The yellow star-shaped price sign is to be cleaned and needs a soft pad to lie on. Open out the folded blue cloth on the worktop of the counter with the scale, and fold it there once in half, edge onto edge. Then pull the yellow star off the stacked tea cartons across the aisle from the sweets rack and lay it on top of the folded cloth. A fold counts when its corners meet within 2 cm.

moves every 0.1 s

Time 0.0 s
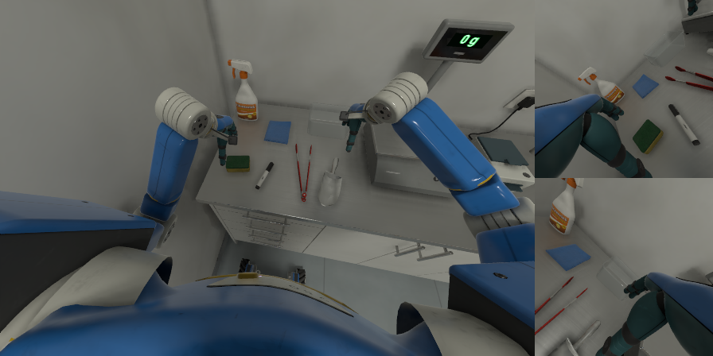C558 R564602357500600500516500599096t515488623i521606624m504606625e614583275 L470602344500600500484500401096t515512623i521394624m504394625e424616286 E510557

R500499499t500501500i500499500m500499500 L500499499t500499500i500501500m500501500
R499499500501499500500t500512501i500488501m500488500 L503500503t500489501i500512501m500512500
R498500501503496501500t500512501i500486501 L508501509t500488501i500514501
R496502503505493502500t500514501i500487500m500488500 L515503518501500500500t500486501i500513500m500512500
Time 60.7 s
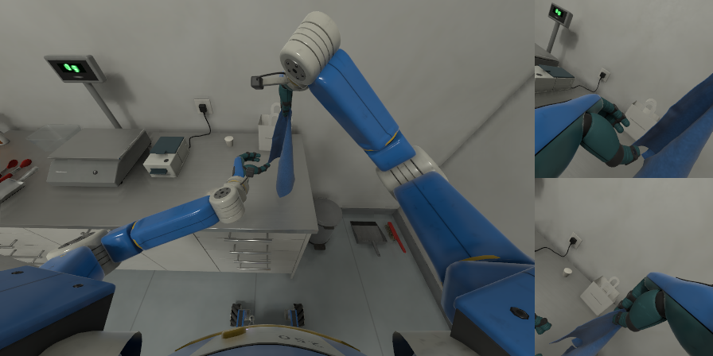C548 R512562369500598521499479598000t515539625i520550625m505547626e575570315 L495604362572530562565500424036t515479624i522427625m504428625e402603282 E500548

L515504510503501497500
L515504510502502497500
L514503508502502497500
L511503506502501498500
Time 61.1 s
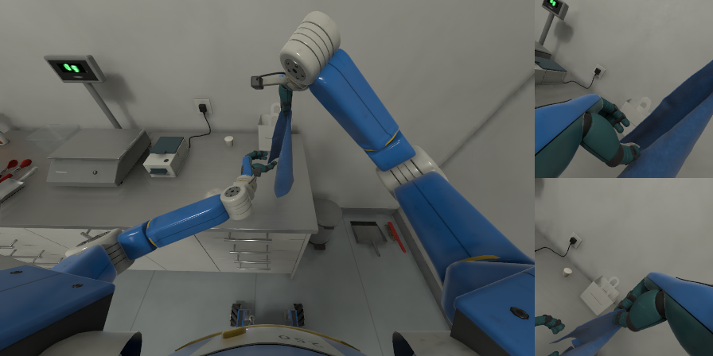C548 R512562369500598521499479598000t515539625i520550625m505547626e575570314 L501606367575524561563500423036t515479624i522427625m504428625e407606284 E500548

L506501503
L502499500501500499500
hold
L500499499500500500500
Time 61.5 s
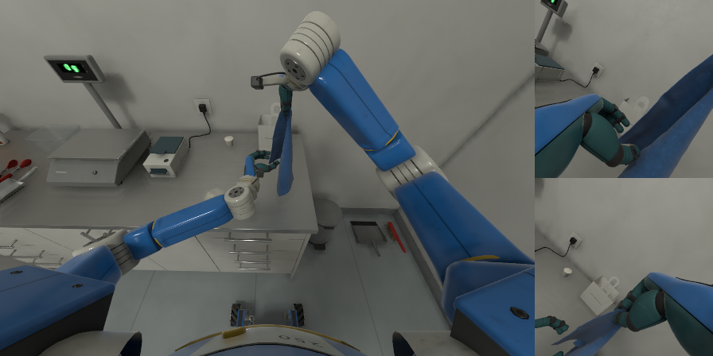C548 R512562369500598521499479598000t515539625i520550625m505547626e575570314 L503607368576522562563500422036t515479624i522427625m504428625e409607284 E500548

hold
hold
hold
Lt500497500i499503500m500504500
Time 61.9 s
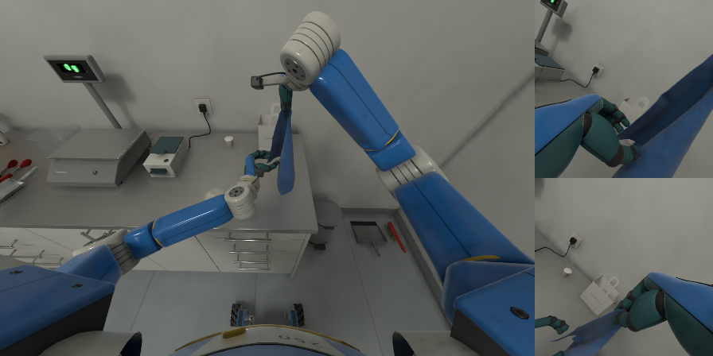C548 R512562369500598521499479598000t515539625i520550625m505547626e575570314 L503607368576523561563500422036t515479624i522427625m504428625e409607284 E500548

Lt500496500i499505500m500505500
Lt500496500m500505500
Lt500496500i500505500m500505500
Lt500497500i500505500m500505500
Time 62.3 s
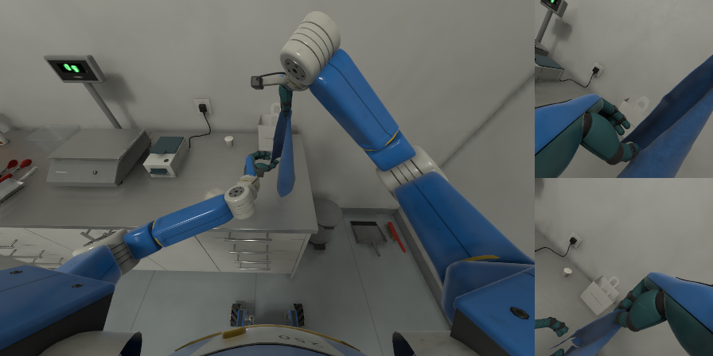C548 R512562369500598521499479598000t515539625i520550625m505547626e575570314 L503607368576523561563500422026t515474624i521433625m504434625e409607284 E500548

Lt500497500i500505500m500505500
Lt500497500i500505500m500505500
Lt500496500i500505500m500505500
Lt500496500i500505500m500505500
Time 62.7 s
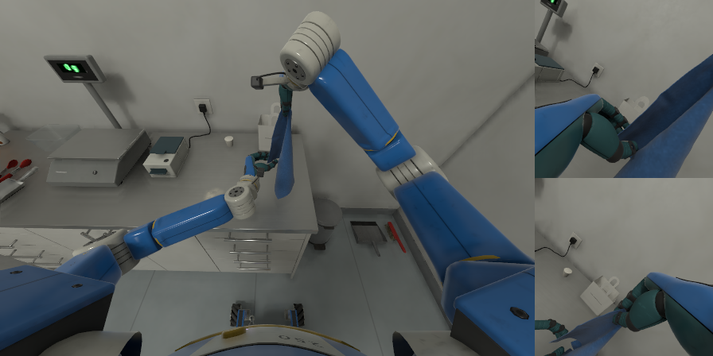C548 R512562369500598521499479598000t515539625i520550625m505547626e575570314 L503607368576523561563500422016t515470624i521439625m504440626e409607284 E500548

Lt500496500i500505500m500506500
Lt500496500i500505500m500506500
Lt500496500i500505500m500506500
Lt500496500i500506500
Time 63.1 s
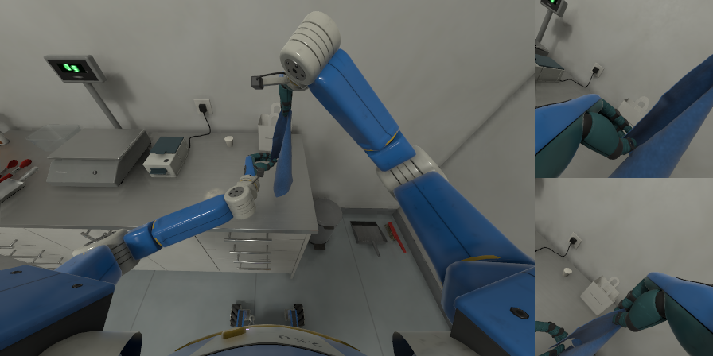C548 R512562369500598521499479598000t515539625i520550625m505547626e575570314 L503607368576523561563500422005t516466624i521445626m504447626e409607284 E500548

Lt500496500
Lt500496500i500506499m500505500
Lt500496500i500505498
Lt499495500
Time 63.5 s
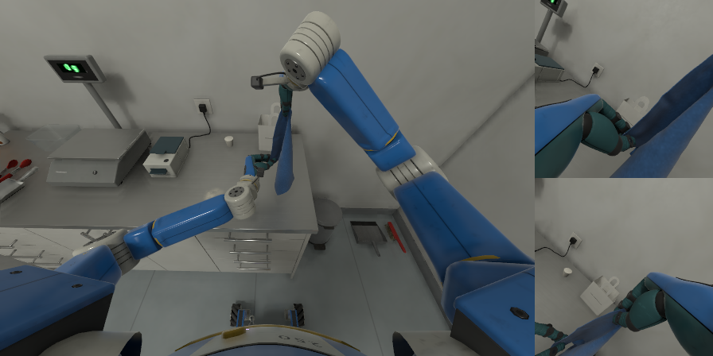C548 R512562369500598521499479598000t515539625i520550625m505547626e575570314 L503607368576523561563500422000t516463625i521450626m504452626e409607284 E500548

Lt500494500i500504499
Lt500495498i500502499m501502498
Lt501489496i499508497m501505497
Lt501483493i498512495m501506496
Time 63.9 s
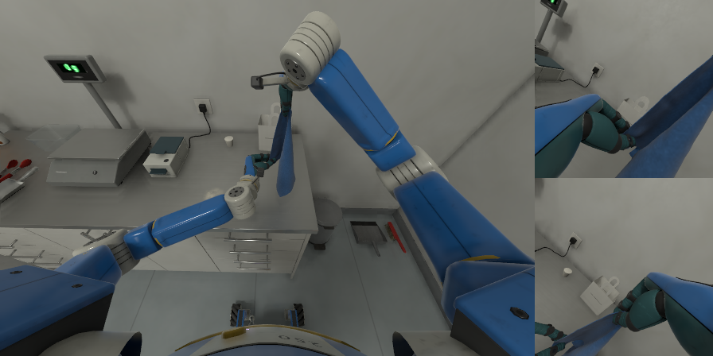C548 R512562369500598521499479598000t515539625i520550625m505547626e575570314 L503607368576523561563500422000t515462625i521450625m504452626e409607284 E500548

Lt502481493i498512495m501507496
hold
hold
hold
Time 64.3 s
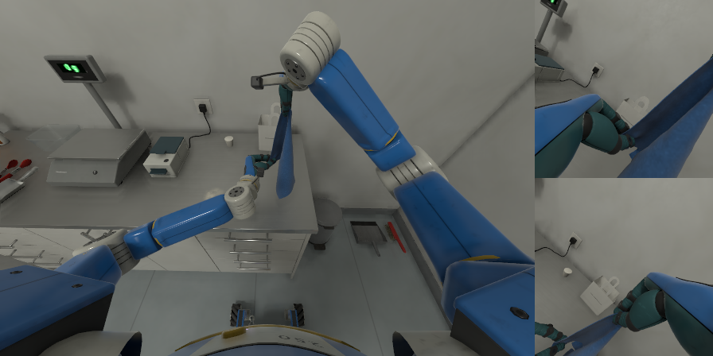C548 R512562369500598521499479598000t515539625i520550625m505547626e575570315 L503607368576523561563500422000t514462625i519450625m505452626e409607284 E500548

hold
hold
hold
L500498498
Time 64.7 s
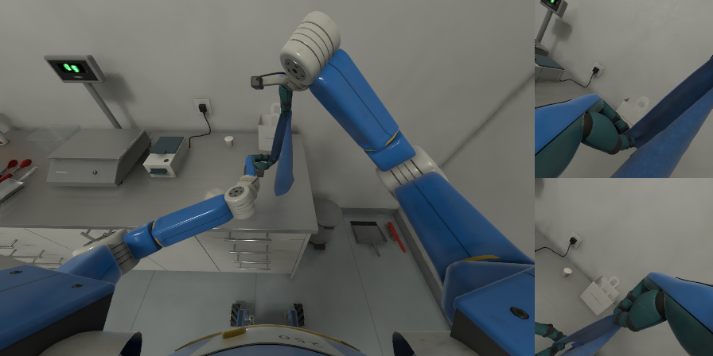C548 R512562369500598521499479598000t515539625i520550625m505547626e575570314 L503607368576523561563500422000t514462625i519450625m505452626e409607284 E500548

hold
hold
hold
hold
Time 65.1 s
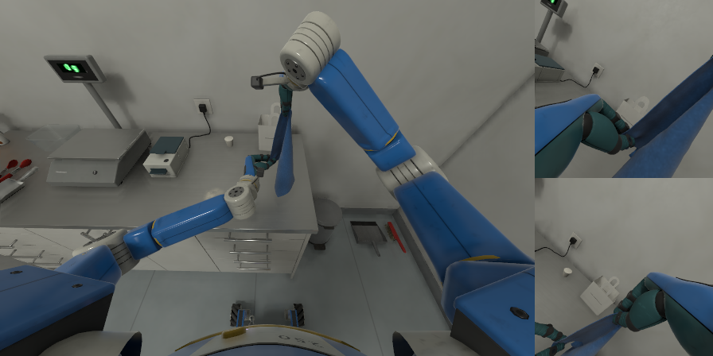C548 R512562369500598521499479598000t515539625i520550625m505547626e575570314 L503607368576523561563500422000t514462625i519450625m505452626e409607284 E500548

hold
hold
hold
R501499498 L498498499500503499500
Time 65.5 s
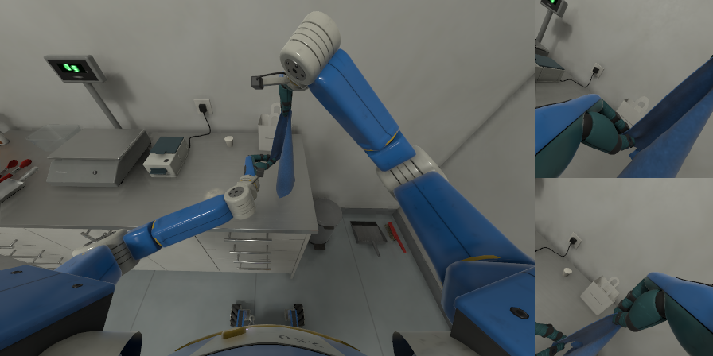C548 R512562369500598521499479598000t515539625i520550625m505547626e575570314 L503607368576523561563500422000t514462625i519450625m505452626e409607284 E500548

R502500497 L495497498501508498500
R503501495500500501500 L492495497501512496500
R503502493499500502500 L489494497500515495500
R504503493499500503500 L489494497500517495500
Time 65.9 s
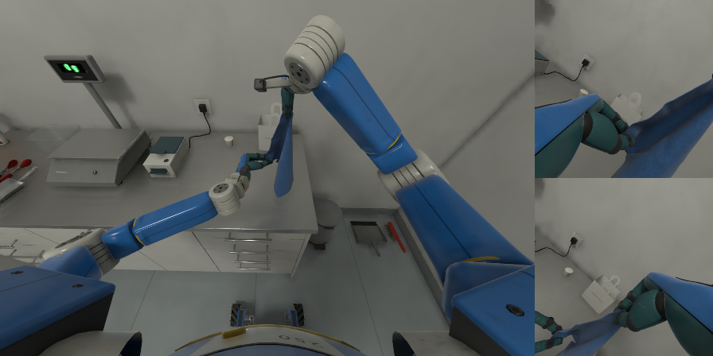C548 R513563368498598520500480598000t515539625i520550625m505547626e576572314 L500605367587518546547497412000t515461625i519450625m505453626e400602282 E500548

R504503494499500504500 L489494497501518495500e474477497
R505502494499500504500 L490494497501518494500e477476499
R505502494499500505500 L490494497501518494500e482480499
R505503494499500505500 L490494497501517495500e487487497
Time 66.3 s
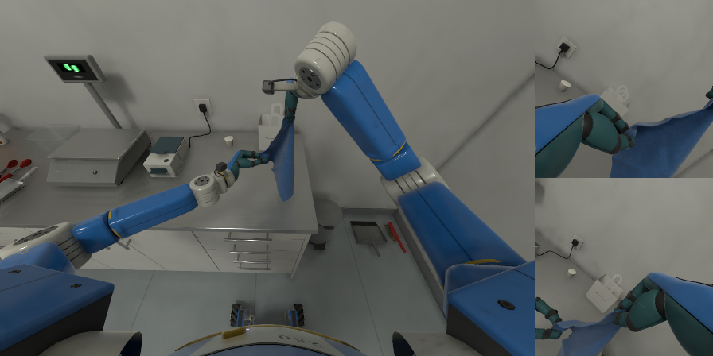C548 R515564365491598519501481598000t515539625i520550625m505547626e579575312 L496603365597509522522495403000t515461625i519450625m505453626e391593281 E500548

R505503494499499506500 L490494497501517495500
R505503493499499506500 L491494496500518495500
R505502493499499507500 L491495496500518495500
R505502494498499507500 L492494496501518495500e509516495
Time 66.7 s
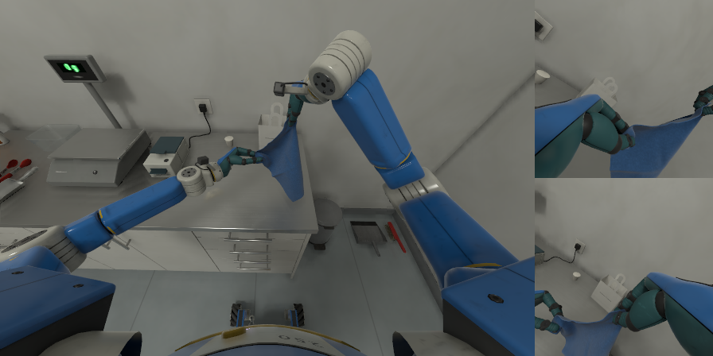C548 R516566363482597517501483599000t515539625i520550625m505547626e581580309 L492600363600502496496495400000t515461625i519450625m505453626e389593278 E500548

R505503494498500507500 L493495496501518494500e515521497
R505503494498500508500 L494495496500517495500e517518501
R505503494498499508500 L494494495500517495500e518514506
R506503494499499508500 L495494494501518495500e519512509
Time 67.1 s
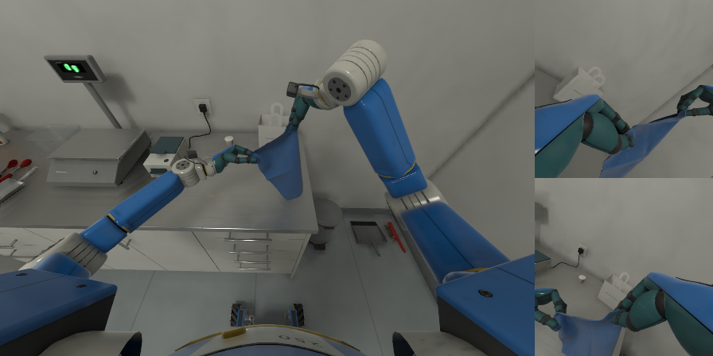C548 R518568361471595514502486599000t515539625i520550625m505547626e583585306 L488599361596494471471497404000t515461625i519450625m505453626e395600278 E500548

R505503494499499508500 L495493494501517495500e519509512
R505503492498499508500 L495492492502512500500e508501508
R504503490498499509500 L494491490503506507500e493490503
R503503487498499509500 L493489488504501513500
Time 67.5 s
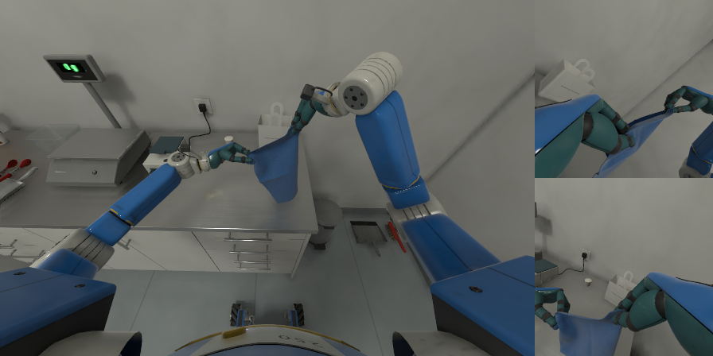C548 R519570358459590511502489599000t515539625i520550625m505547626e585591301 L485596357590499457457498410000t515461625i519450625m505452626e397600280 E500548

R503503485498499509500 L494487486505498516500
R503503485498499508500 L495488485505496517500
R503503486498499508500 L495488486505496517500
R503503486498499508500 L497489486505497517500
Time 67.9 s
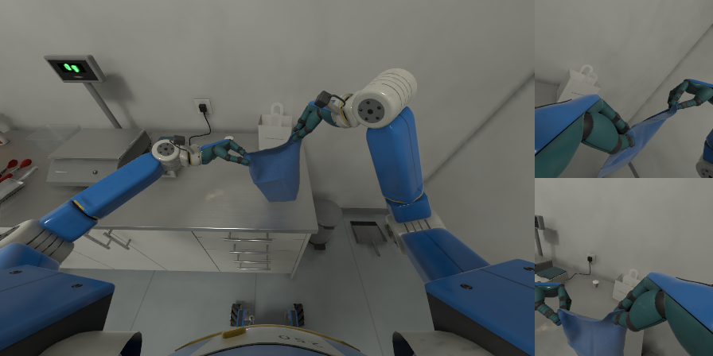C548 R519571352448585508502492600000t515539625i520550625m505547626e586598296 L483593352589525463463495407000t515461625i519450625m505453626e385587279 E500548

R504504486498499509500 L498488485505497517500
R503504485498499509500 L498488485505496517500
R503504485499500508500 L498488484505496518500
R503504485499500507500 L498488484505497518500
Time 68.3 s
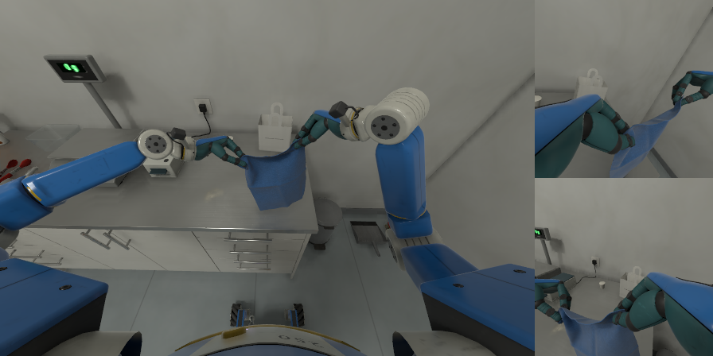C548 R520573346438578506502495600000t515539625i520550625m505547626e586605289 L482589346581550470470493405000t515461625i519450625m505453625e377567278 E500548

R503504485498499507500 L499489484505497517500e492455499
R503504486498499507500 L499489484505496517500e495458499
R503504485498499507500 L499489484505496517500
R503504485499499507500 L499489485505497517500
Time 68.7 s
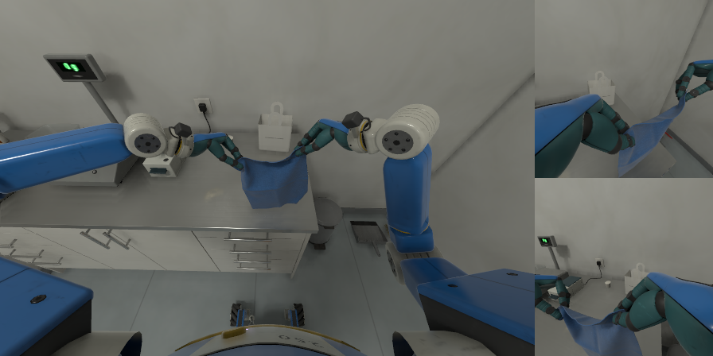C548 R521574340430571503501497600000t515539625i520550625m505547626e586611283 L480585340568571479477493403000t515462625i519450625m505453625e374549277 E500548

R503503485499499506500 L499489485505497517500
R503503485499499505500 L499490484505496517500
R502504485499499505500 L499489484505496518500
R502504485499500504500 L500489485505496518500
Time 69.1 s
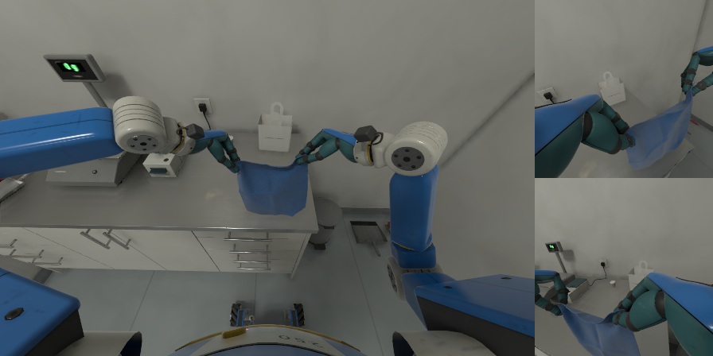C548 R521576334424566501500499600000t515539625i520550625m505547626e586616276 L479582334548587488484495401000t515462625i519450625m505453625e375542278 E500548

R503504486499500504500 L500490485505497517500
R503503486499499503500 L500491485505497517500
R502503486499499503500 L500491485504496516500
R502502488 L500493488503497513500
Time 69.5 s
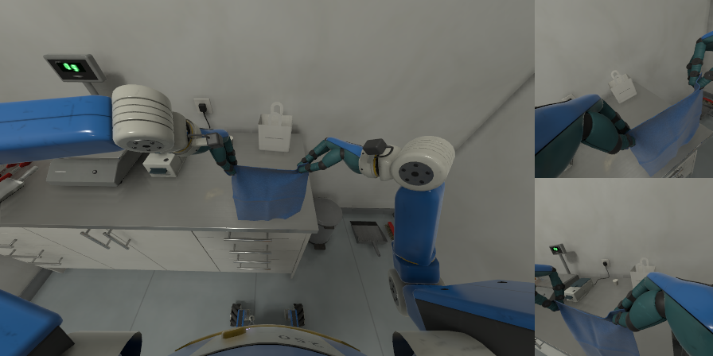C548 R522578329421562500500500600000t515539625i520550625m505547626e585620270 L478579329527596497490499400000t515462625i519450625m505453625e380536284 E500548

R501501491 L500495491502498510500
R500500495 L500496494
R500500498 L500497497501500502500
L500499499
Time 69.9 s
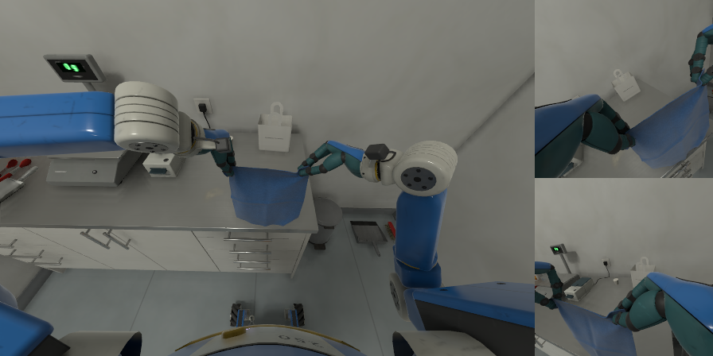C548 R522579327421562499499500600000t515539625i520550625m505547626e585621267 L477578327520598499492500400000t515462625i519450625m505453625e382534288 E500548

hold
hold
hold
hold
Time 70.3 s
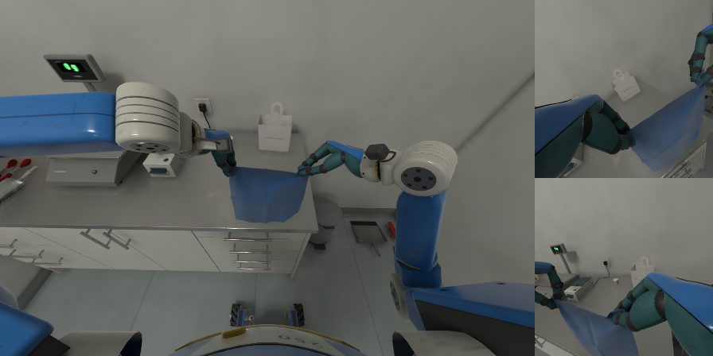C548 R522579327422562499499500600000t515539625i520550625m505547626e586621267 L477578327520598499491500400000t515462625i519450625m505453625e383535288 E500548

hold
hold
hold
hold
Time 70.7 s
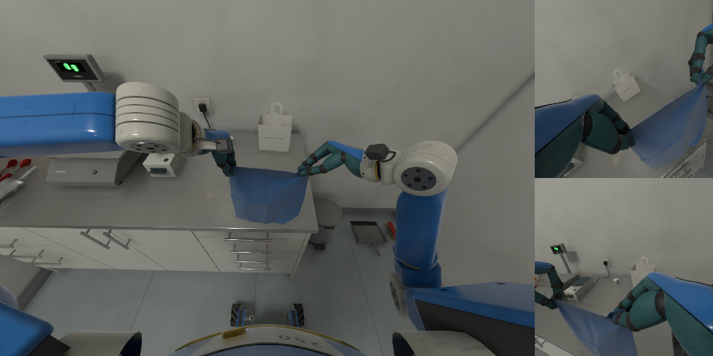C548 R522579327422562499499500600000t515539625i520550625m505547626e586621267 L477578327520598499491500400000t515462625i519450625m505453625e383535288 E500548

hold
hold
hold
hold
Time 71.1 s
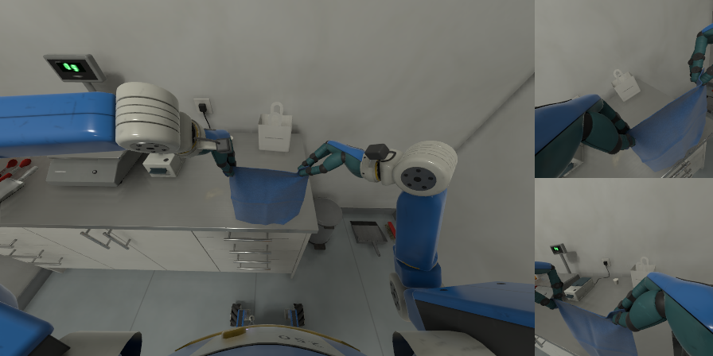C548 R522579327422562499499500600000t515539625i520550625m505547626e586621267 L477578327520598499491500400000t515462625i519450625m505453625e383535288 E500548

hold
hold
hold
hold
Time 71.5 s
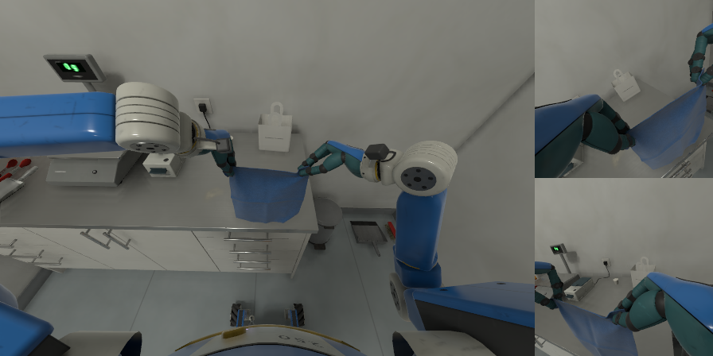C548 R522579327422562499499500600000t515539625i520550625m505547626e586621267 L477578327520598499491500400000t515462625i519450625m505453625e383535288 E500548

hold
hold
hold
hold
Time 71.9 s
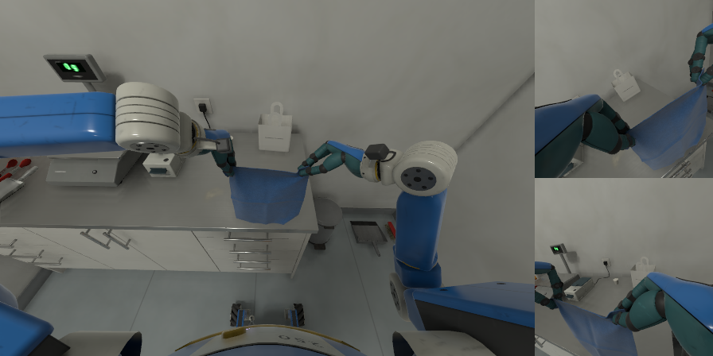C548 R522579327422562499499500600000t515539625i520550625m505547626e586621267 L477578327520598499491500400000t515462625i519450625m505453625e383535288 E500548

hold
hold
R500500492497497500500 L500500492495500501500
R500502484494493499500 L500502485489499502500
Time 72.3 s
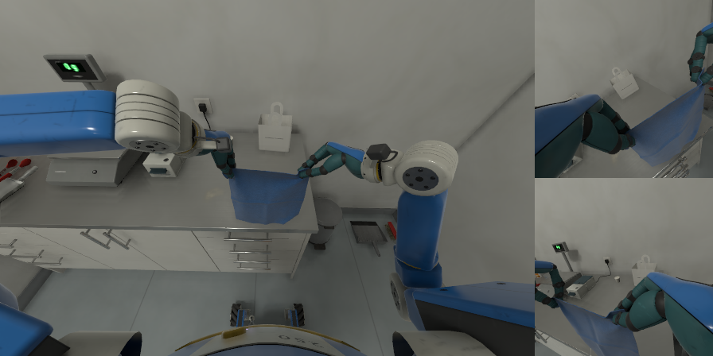C548 R522579325422562495496503600000t515539625i520550625m505547626e586620267 L477579325519598493492495400000t515462625i519450625m505453625e383534288 E500548

R500503480492490498500 L500504481486499502500
R500505479491489498500e513492498 L501506479485499503500e505496506
R500512481491491499500e518493489 L501513482487499503500
R500520484493493499500e513500481 L501521486491500502500
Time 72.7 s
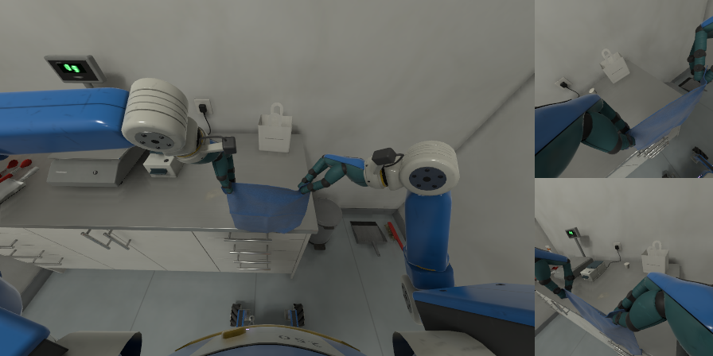C548 R522584316425562477483516597000t515539625i520550625m505547626e591619266 L477584317516595475494475403000t515462625i519450625m505453625e385534290 E500548

R500530490 L500531491495500501500
R500537496 L499537497
R500541500 L499541501
R500541503 L500541503
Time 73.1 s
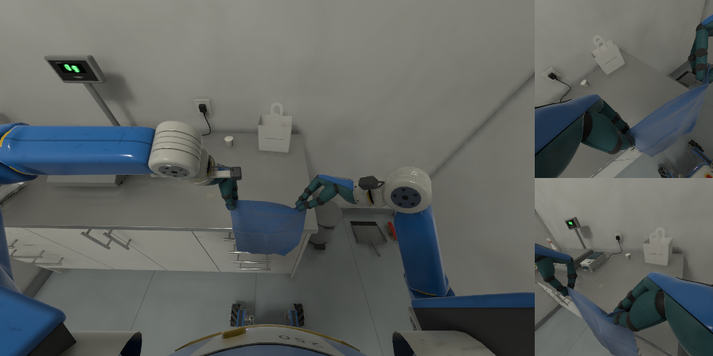C548 R522601315426562474481517597000t515539625i520550625m505547626e591623252 L477601316516595472494472404000t515462625i519450625m505453625e385543292 E500548

R500539510501501500500 L500539510502500499500
R501537517502502500500 L500537517504500500500
R501534523502503500500e489506493 L500534524504499500500e505519505
R501532528503503500500 L501531529504499500500
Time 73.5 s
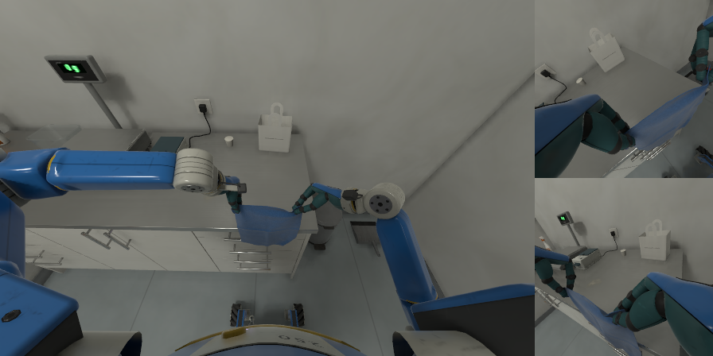C548 R522617324425562477483515597000t515539625i520550625m505547626e588626244 L477617325516596476494476403000t515462625i519450625m505453625e386553294 E500548

R501530530503504500500 L501529531505499500500
R501529531503504499500 L500529531506499500500
R501528531503504499500 L500528530505499499500
R501528532504504500500 L501527531505499499500
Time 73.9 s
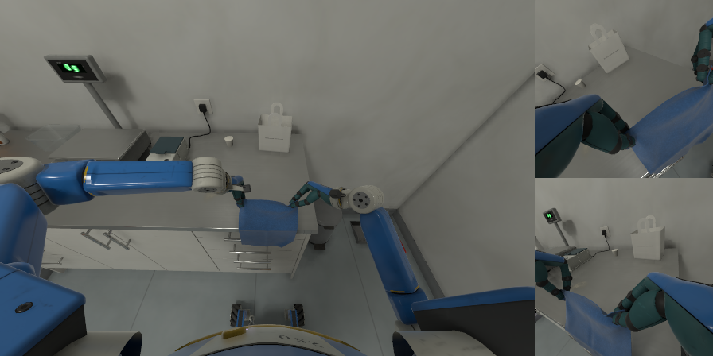C548 R522630338424563484488511599000t515539625i520550625m505547626e584627246 L478630339517597482495483402000t515462625i519450625m505453625e389561296 E500548

R501525532503503500500 L501524532504499500500
R501521533502502500500 L501521534503499500500e513511509
R501517535 L501517536
R501515536 L501514536
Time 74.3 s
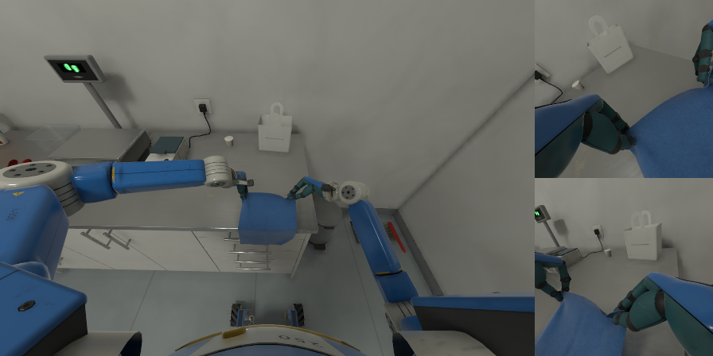C548 R523639353424563487490509599000t515539625i520550625m505547626e581627255 L478639354517597485496486401000t515462625i519450625m505453625e395566300 E500548

R501513536 L501513536
R501513536 L501512536
R501511535 L500511535
R501510533 L500509533e520504511
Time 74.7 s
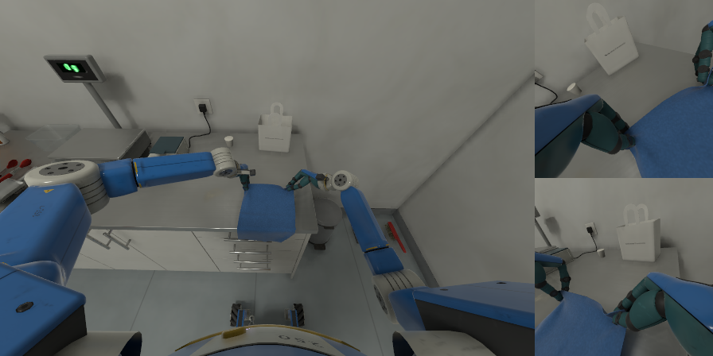C548 R523645369424563487490509599000t515539625i520550625m505547626e577623268 L478645370517597485496486401000t515462625i519450625m505453625e403570304 E500548

R501507528 L501507527e518502510
R501505523500500499500 L501505523500500500500
R501503521 L500503521
R501502521499500500500 L500501521500501500500
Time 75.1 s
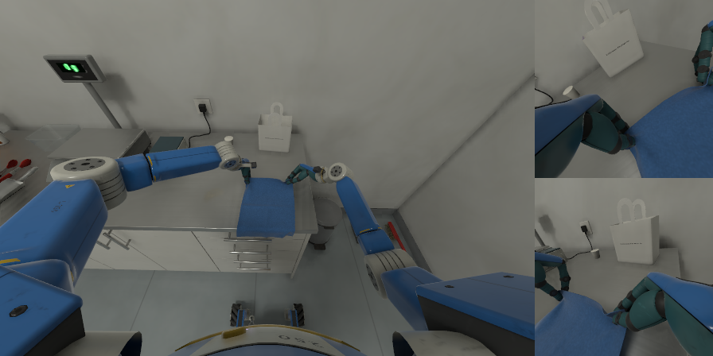C548 R523648379424564486490510599000t515539625i520550625m505547626e575618279 L478647380517597484496485401000t515462625i519450625m505453625e410571308 E500548

R500502520499499500500 L500502520499501500500
R500502520 L501502520499500500500
R500501519 L501502519
R500500516500500500500 L500501516500500500500
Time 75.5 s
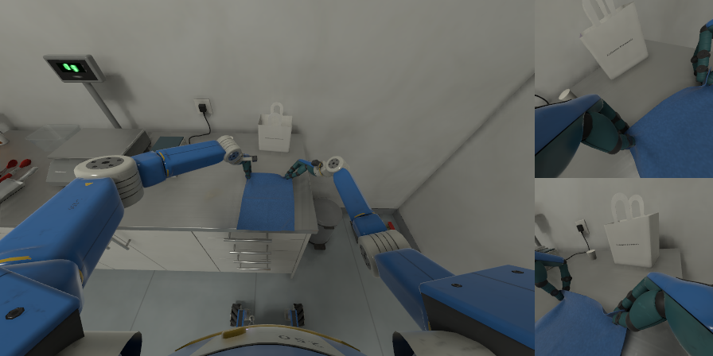C548 R523649388424563484489511599000t515539625i520550625m505547626e571612288 L478649389517597483495483402000t515462625i519450625m505453625e417572310 E500548

R500499509 L500499509
R500499502500500499500 L500498502500500500500
hold
hold
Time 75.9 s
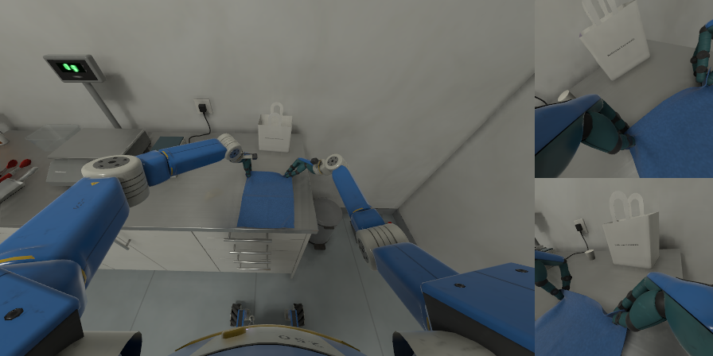C548 R523650390424564484488511599000t515539625i520550625m505547626e570610291 L479649391517597482495483402000t515462625i519450625m505453625e420573311 E500548

hold
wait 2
Rt502517494i500489496m500495497 Lt502483494i501511496m499504498
Rt501507497i501499499m499504499 Lt501493497i501501499m499496500
Rt500495499i501512501m499514500 Lt500505499i501489501m499486501
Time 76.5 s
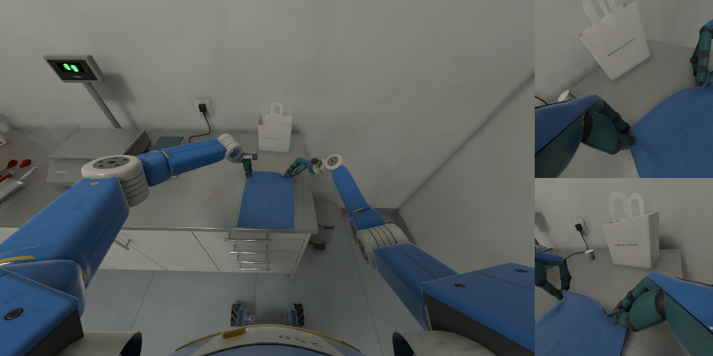C548 R523650390425564484489511599000t515538625i521550625m504549625e570610291 L479649391517597482495483402000t515462625i521450625m504451625e420573311 E500548

Rt500490499i500511499m500517500 Lt499510499i500484500m500486500
Rt500488500i499515499m500514500 Lt500511500i500483500m500486500
R500498499t500492500i500510499 Lt500507500i500491499
Rt500497500i500505500m500502500
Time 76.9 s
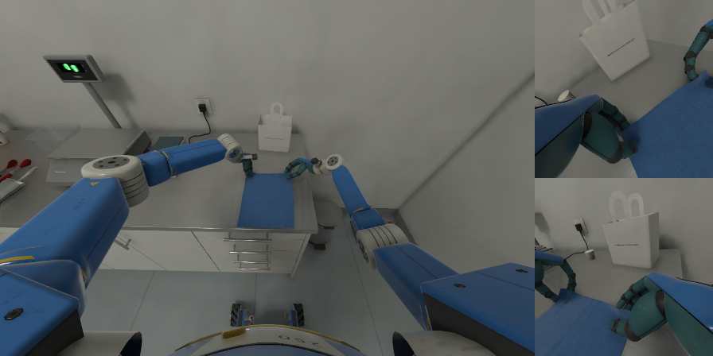C548 R523650390425564484489511599022t515528624i521565625m504565625e570610291 L479649391517597482495483402023t515472624i521434625m504435625e420573311 E500548

Li500501500
hold
hold
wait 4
R500498506501502500500t500489500i500512500m500512500 L500498505502500500500t500511501i500489500m500489500
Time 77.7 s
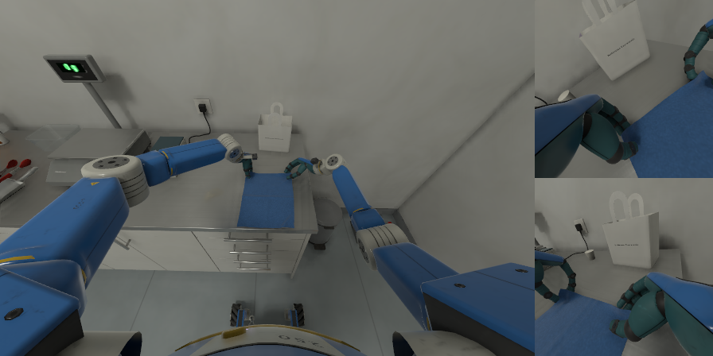C548 R523650390424564484489511599023t515527624i521566625m504566625e570610291 L478649391517597483495483402024t515472624i521434626m504434625e420573311 E500548

R500497513503504500500t500484500i500517500m500517500 L500498511505499500500t500517501i500483500m500483500
R500494515505505499500 L499496514506499500500
R501490512506506497500t500492500i500507500 L498492513507499500500
R502482506506507492500 L498482508510498501500
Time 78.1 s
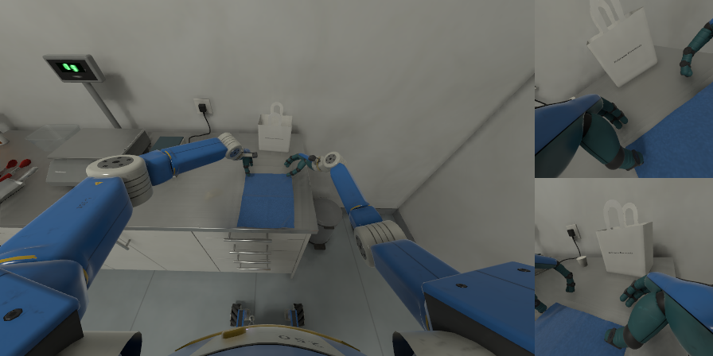C549 R524647396426567495497504600055t515512624i521582625m504582625e569609292 L478647397517598492497492400056t515488625i521418626m504418625e422573311 E500548

R502475500507507487500 L496474500513498502500e484488499
R501473493509507486500 L495472491514498503500e476487494
R501476487510507487500 L495476481514499502500e472493490
R499484475512505488500 L496486468515501502500
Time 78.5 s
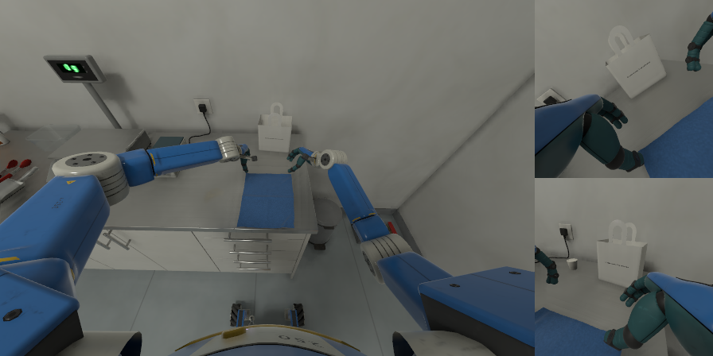C548 R525638394441580512507490599056t515511624i521582625m504582625e573614286 L476637394513598513499513401057t515489625i521418626m504417625e411569309 E500548

R497492464514502489500 L497494457516503501500
R497497456515501489500 L498499451516504500500
R497497454515500489500 L498499451516503500500e473520473
R496498453515500489500 L498500450516503501500e476520472
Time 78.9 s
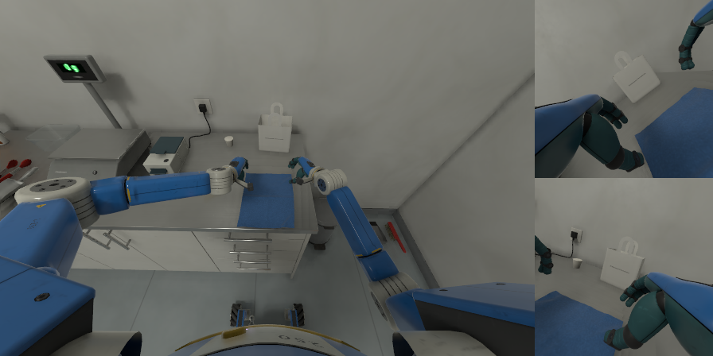C548 R525637377455584531505467594056t515511624i521582625m504582625e576624266 L475636375513592536494537407057t515489625i521418626m504417625e397576298 E500548

R496499454515501489500 L498500451516503501500e479522471
R496500454515501490500 L498501451515503501500e482523470
R497499454515501490500 L498502451515503501500e485521471
R497499454515501489500 L498504454515503501500e488520472
